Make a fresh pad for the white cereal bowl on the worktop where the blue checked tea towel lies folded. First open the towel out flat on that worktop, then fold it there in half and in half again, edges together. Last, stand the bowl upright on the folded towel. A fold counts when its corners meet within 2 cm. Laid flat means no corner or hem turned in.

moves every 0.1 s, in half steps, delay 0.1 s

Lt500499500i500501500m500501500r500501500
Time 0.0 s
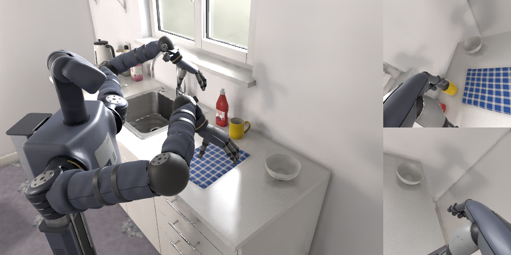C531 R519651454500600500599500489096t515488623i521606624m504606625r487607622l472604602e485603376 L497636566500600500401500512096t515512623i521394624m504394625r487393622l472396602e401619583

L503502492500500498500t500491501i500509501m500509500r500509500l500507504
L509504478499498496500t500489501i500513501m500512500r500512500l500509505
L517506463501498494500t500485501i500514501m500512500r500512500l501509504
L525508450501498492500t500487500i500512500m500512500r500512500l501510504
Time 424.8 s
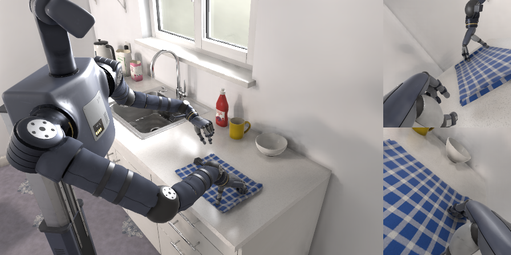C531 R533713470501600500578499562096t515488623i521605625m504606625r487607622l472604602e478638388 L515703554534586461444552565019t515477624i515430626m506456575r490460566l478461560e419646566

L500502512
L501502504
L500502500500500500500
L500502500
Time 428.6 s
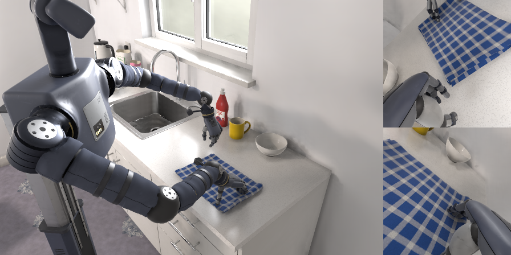C531 R533713470501600500578500562096t515487623i521605625m504607625r487607622l472604602e478638388 L516705556481595524441469574019t515477624i515430626m506456575r490460566l478461560e440627577

hold
hold
Rm499500501
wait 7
Rm501500500
hold
hold
R500490500
R500474498
R500450498500494502500
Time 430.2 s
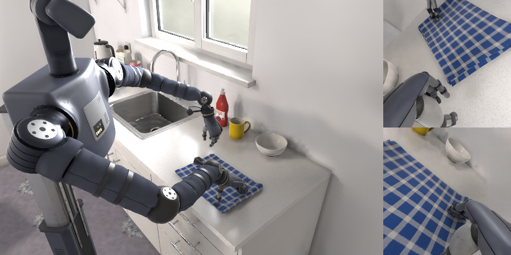C531 R533711470500600500578500562096t515487623i521605625m504606626r487607622l472604602e478638387 L516705556481595524441469575019t515477624i515430626m506456575r490460566l478461560e440627577

R497434494500486500500
R496426484500480500500e523452460
R494422475500478502500e521444452
R495420466500474502500
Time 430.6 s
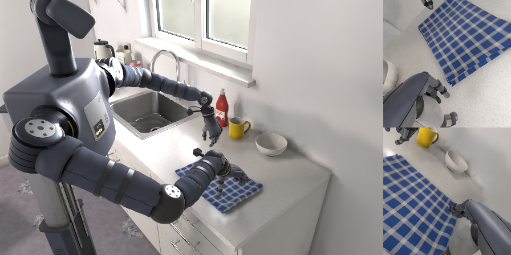C531 R532697468501600500571500571096t515487623i521605625m505606626r487607622l472604602e482631381 L516705556481595524441469575019t515477624i515430626m506456575r490460566l478461560e440627577

R495420466500470500500
R495422466500468500500m499500500 L500500498
R497426468500468502500
R497430468500468502500
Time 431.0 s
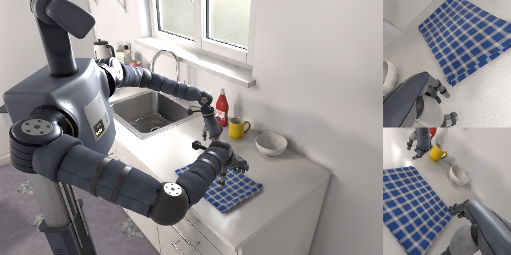C531 R531680460501600500553500585096t515487623i521605625m504606626r487607622l472604602e484619370 L516705556481595524441469575019t515477624i515430626m506456575r490460566l478461560e440627577

R495432466500466502500
R496432462500466500500
R498434460500466500500
R498438460500468502500
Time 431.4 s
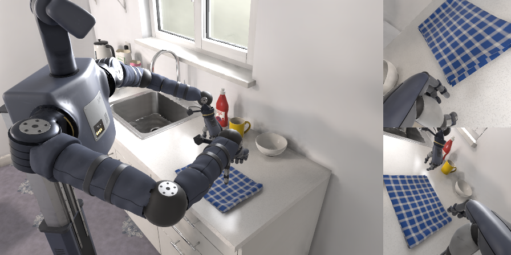C531 R531665453501600500530500595096t515487623i521605625m504606626r487607622l472604602e484611362 L516705556481595524441469575019t515477624i515430626m506456575r490460566l478461560e440627577

R500440460500468502500e497472482
R500442460500466500500
R502442459498468500500
R502446459498468502500
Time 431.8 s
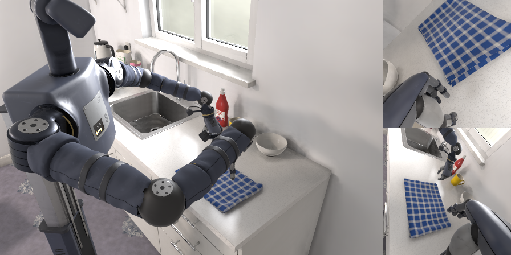C531 R531651444501600500505500600096t515487623i521605625m504606626r487607622l472604602e483606358 L516705556481595524441469575019t515477624i515430626m506456575r490460566l478461560e440626577

R502448461500468502500
R503460467500472500500
R502472471500478500500
R501482480498486500500
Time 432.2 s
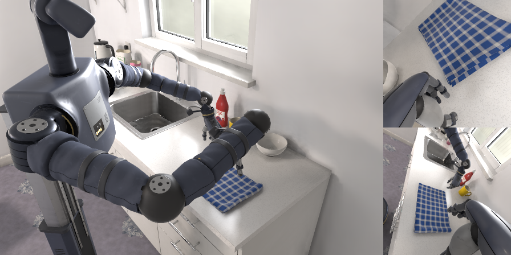C531 R531641436500600501482500598096t515487623i521605625m504606626r487607622l472604602e484602357 L516705555481595524441469575019t515477624i515430626m506456575r490460566l478461560e440626577

R502488486498492500500
R501494494
R502498498500498500500
R500500500
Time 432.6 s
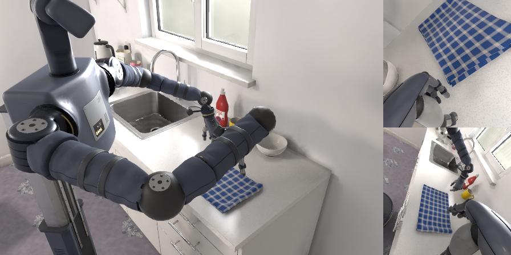C531 R532639433500600500477500597096t515487623i521605625m504606626r487607622l472604602e484601357 L516705556481595524441469575019t515477624i515430626m506456575r490460566l478461560e440626577

hold
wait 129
Lt500504501i500494501m500500504r500500501
Lt500515502i500484501m499497522r500501515l501502506
Lt500526501i503472500m498474543r499490540l501499528
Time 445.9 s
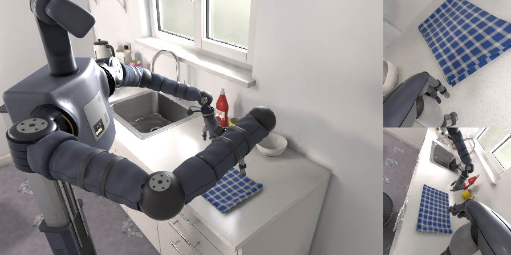C531 R532639433500600500476500597096t515487623i521605625m504606626r487607622l472604602e484601358 L516705556481595524441469575020t515477624i515429626m506456575r490460566l478461560e440626577

Lt501528499i505472498m497451544r495453554l497473547
Lt500522497i503484498m498442528r498440540l492444539
Li503491498m500466510r499446516l492443517
Lm501482500r501475501l497462498
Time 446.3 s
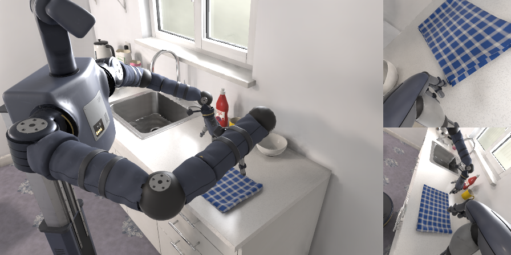C531 R532639433500600500476500597096t515487623i521605625m504606626r487607622l472604602e484601358 L516705556481595524441469575086t515507625i519398625m503413625r487423622l476438607e440626577

Lm501493499r500487498l500482493
Ll500491496
hold
L500498500498498498500t500489501i501506500m500508500r500506499l500502502
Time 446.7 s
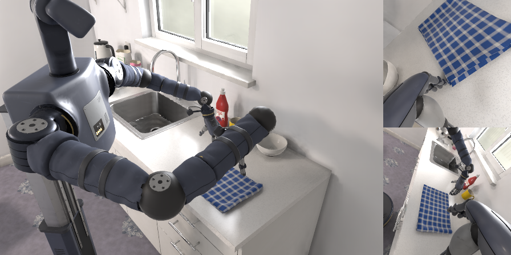C531 R532639433500600500476500597096t515487623i521605625m504606626r487607622l472604602e484601358 L516705556481595524441469575096t515512623i520396625m504395625r487394622l472398603e440626577

L502492500495496497500t500484501i500511500m500512500r500512500l501508504
L506486497493492493500t500485501i500512500m500512500r500512500
L511482494490488487500t500488500i500512500m500512500r500512500l500506503
L515478492486484484500t500494500i500506500m500511500r500511500l500506503
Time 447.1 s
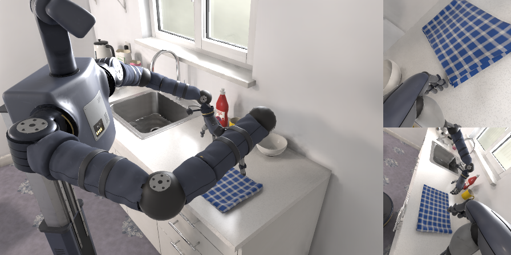C531 R532639433500600500476500597096t515487623i521605625m504606626r487607622l472604602e484601358 L517703555483596521438473573077t515498624i521407625m504405625r487404622l473403606e439625578

L517474491483482482500t500495500i500506500m500505500r500505500l500507503
L519474491483480480500t500499500i500501500r500505500l500508502
L521474491483480480500t500494500i500503500m500499500r500502500
L521476491483480480500t500499500m500502500l500501500
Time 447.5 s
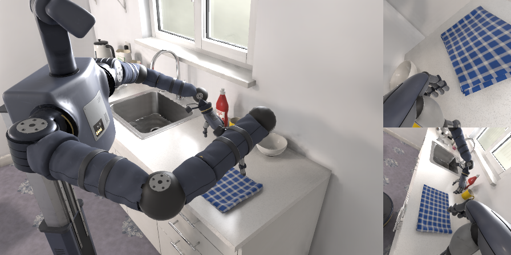C531 R532639433500600500476500597096t515487623i521605625m504606626r487607622l472604602e484601358 L521698553495600508426491566062t515491624i521414625m504413625r487413622l472411609e434622580

L521480493481480481500t500497500i500503500m500501500l500500499
L521486495483480480500t500502500i500501500m500503500
L524490497487480478500l500501500
L525492494489480477500
